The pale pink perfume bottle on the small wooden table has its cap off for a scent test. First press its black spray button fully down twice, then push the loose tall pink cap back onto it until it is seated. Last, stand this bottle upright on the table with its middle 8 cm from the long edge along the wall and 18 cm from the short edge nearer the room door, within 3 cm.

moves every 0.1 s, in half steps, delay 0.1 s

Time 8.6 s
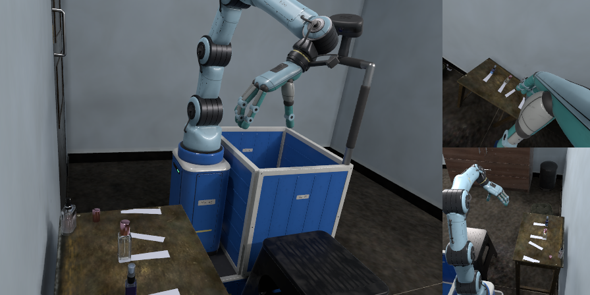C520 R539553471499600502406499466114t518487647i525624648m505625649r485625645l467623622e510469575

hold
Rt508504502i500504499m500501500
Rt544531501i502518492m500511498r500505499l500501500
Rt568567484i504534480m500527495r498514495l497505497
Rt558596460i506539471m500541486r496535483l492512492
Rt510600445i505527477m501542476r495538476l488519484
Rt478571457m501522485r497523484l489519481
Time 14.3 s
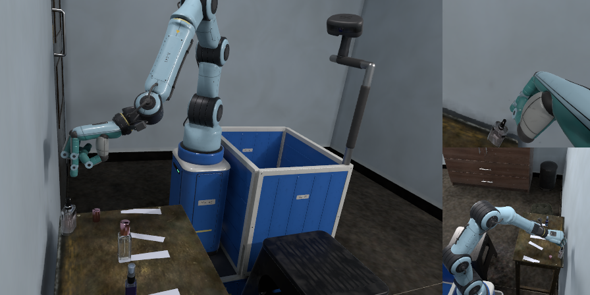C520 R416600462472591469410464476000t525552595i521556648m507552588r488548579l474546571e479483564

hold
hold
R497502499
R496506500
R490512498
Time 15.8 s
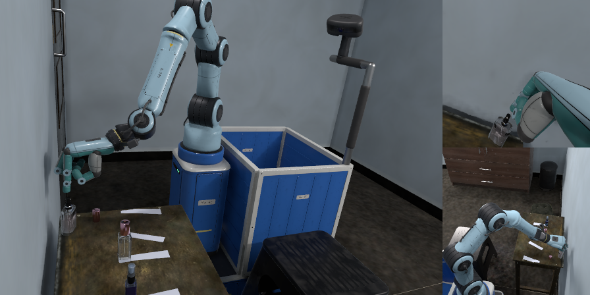C520 R412611460471591468410463477000t525552595i521556648m507552588r488548579l474546571e475490557

hold
hold
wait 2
R500504500
R497508499
R497510499
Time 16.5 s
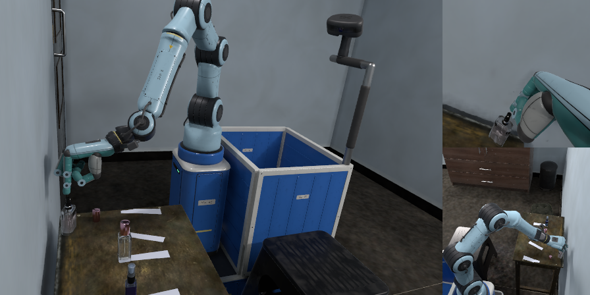C520 R412612460471590468410463477000t525552595i521556648m507552588r488548579l474546571e475491556

R497510499
R499510498
R500508500
R500506500
R500506500
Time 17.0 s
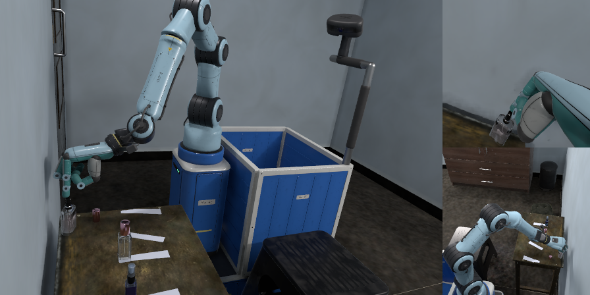C520 R411615460471590468410463477000t525552595i521556648m507552588r488548579l474546571e474492555

R500506500e498498490
R500506500
R500508500
R500500500i500502501
hold
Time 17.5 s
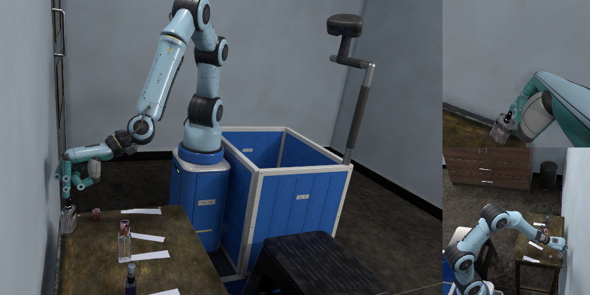C520 R411615460471590468410463477000t525552595i521556648m507552588r488548579l474546571e474492554

hold
hold
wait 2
Ri499500500
R500498500
R503496501
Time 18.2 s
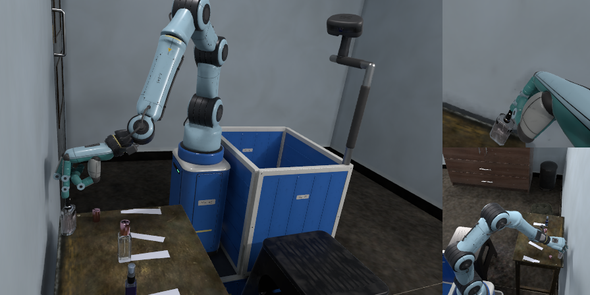C520 R411615460471590468410463477000t525552595i520557648m507552588r488548579l474546571e474492554

R504494500
R506496499
hold
hold
hold
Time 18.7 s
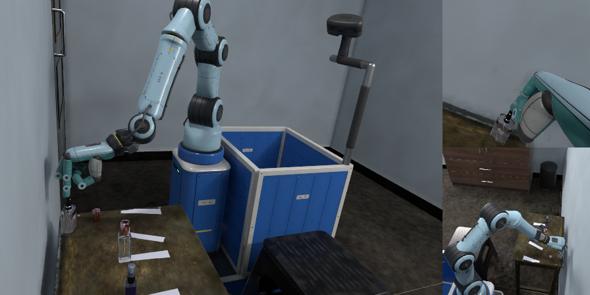C520 R412614460471590468410463477000t525552595i520557648m507552588r488548579l474546571e475491555

R500502500
R500504500
R500506500
hold
R501504502
R501506502i500499500
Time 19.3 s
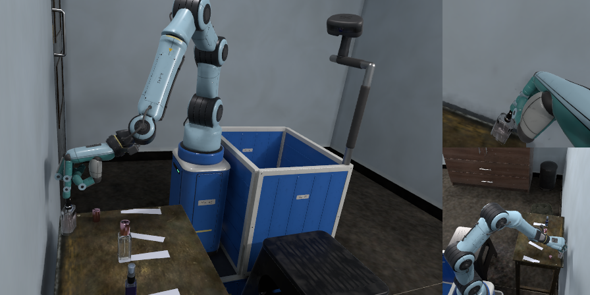C520 R412615460471590468410463477000t525552595i520557648m507552588r488548579l474546571e474492554

hold
R500508500
hold
R500510500
Ri500498500
R498512501
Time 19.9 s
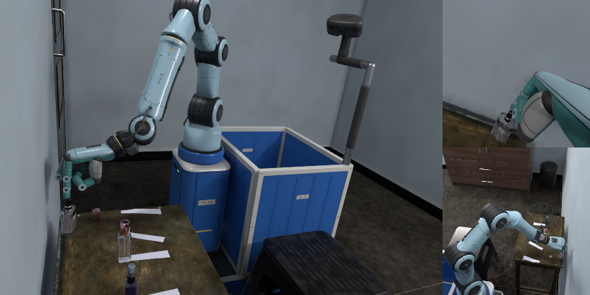C520 R412615460471590468410463477000t525552595i520557648m507552588r488548579l474546571e474492554

hold
R499512503
R501514502
hold
R501514502i500501500
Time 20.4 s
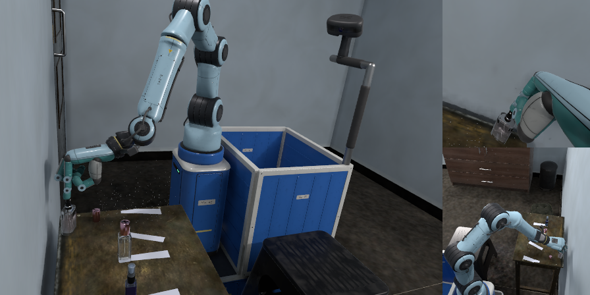C520 R412616460471590468410463477000t525552595i521556648m507552588r488548579l474546571e474492554

R500500500500500500500
hold
Ri500502501
hold
Ri499503501
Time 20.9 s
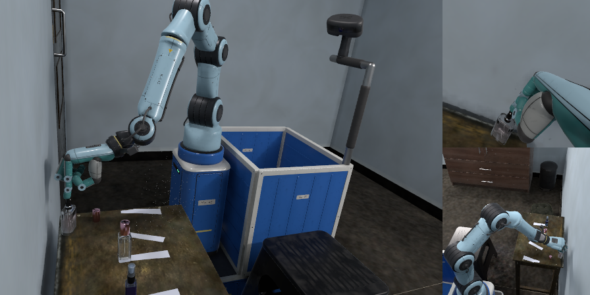C520 R412615460471590468410463477000t525552596i521555648m507552588r488548579l474546571e474492554

hold
R501506502
R501502502502500499500
R501500502
R501496502
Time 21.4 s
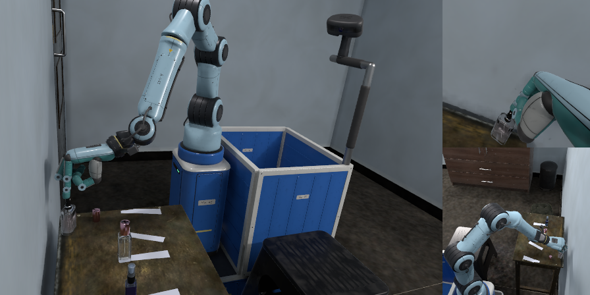C520 R412615460471590468410463477000t525552595i520558648m507552588r488548579l474546571e474492554

R501494502
hold
R500496500i500499500
R500500500
R500502500
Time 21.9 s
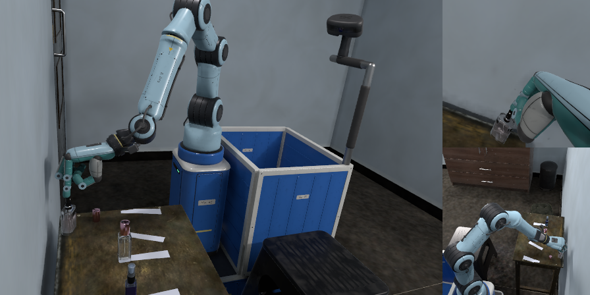C520 R412615460471590468410463477000t525552595i520558648m507552588r488548579l474546571e475491555

R500506500
R500508500
R500510500i500499500
R500510500
R500512500
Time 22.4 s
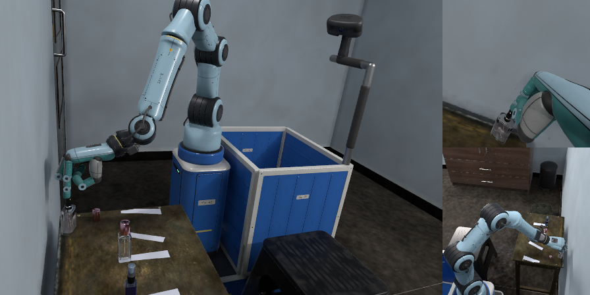C520 R412615460471590468410463477000t525552595i520557648m507552588r488548579l474546571e474492554

R500514500i500501500
hold
hold
Ri499503501
hold
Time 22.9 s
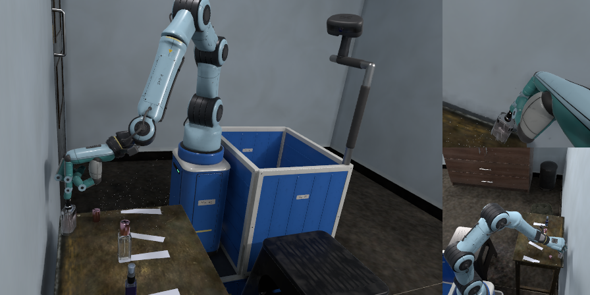C520 R412616460471590468410463477000t525552596i521555647m507552588r488548579l474546571e474492554

hold
hold
R500512500
R500514500i500503501
R501516502
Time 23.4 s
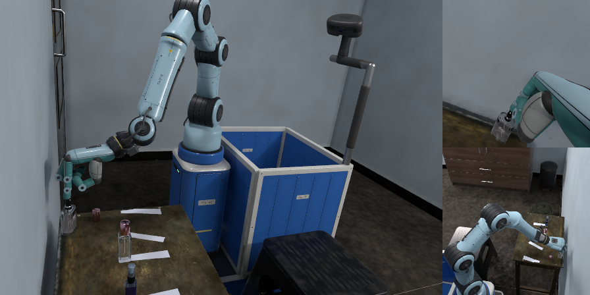C520 R412616460471590468410463477000t525552596i521556648m507552588r488548579l474546571e474492554

hold
Ri499502501
hold
hold
hold
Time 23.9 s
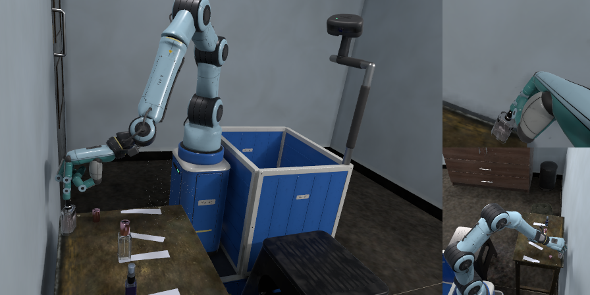C520 R412616460471590468410463477000t525552595i520558648m507552588r488548579l474546571e474493554

R500514500i499502501
hold
R500516500i500499500
R500518500i500501500
Ri500501500
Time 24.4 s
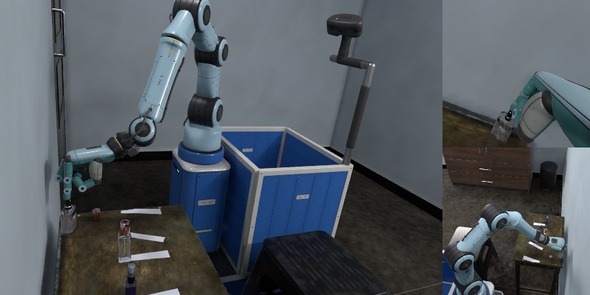C520 R412616460471590468410463477000t525552595i520557648m507552588r488548579l474546571e474493554

Ri500499500
R501516502i499504501
Ri499503501
Ri499502501
Ri499503501
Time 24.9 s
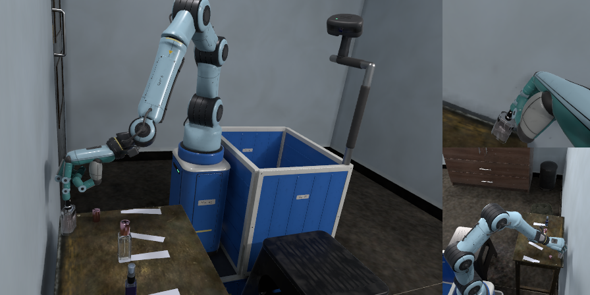C520 R412617460471590468410463477000t525552595i520558648m507552588r488548579l474546571e474493554

Ri499500500
Ri500499499
Ri500499500
hold
R501514502
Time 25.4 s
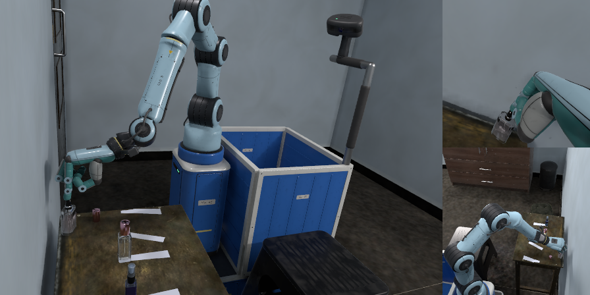C520 R412616460471590468410463477000t525552595i521556648m507552588r488548579l474546571e474493554

R501510502
R501504502
R500496500
R500492500
R501486502i500499500
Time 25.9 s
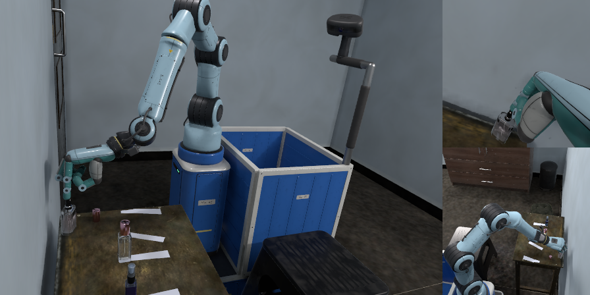C520 R412616460471590468410463477000t525552595i520557648m507552588r488548579l474546571e474492554

R501486502
R501486502500504500500
R502488499501506497500i500501500
R503490501500510496500
R505488502501514493500
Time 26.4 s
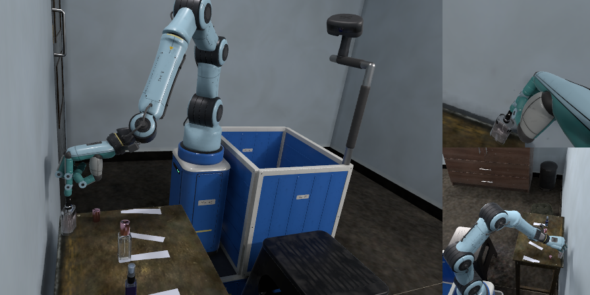C520 R412613460471591469409464478000t525552595i521555648m507552588r488548579l474546571e475491555

R506488504503518492500i500502501
R509484505503522492500
R510482507504526489500
R513480509504528489500
R515482513505532487500
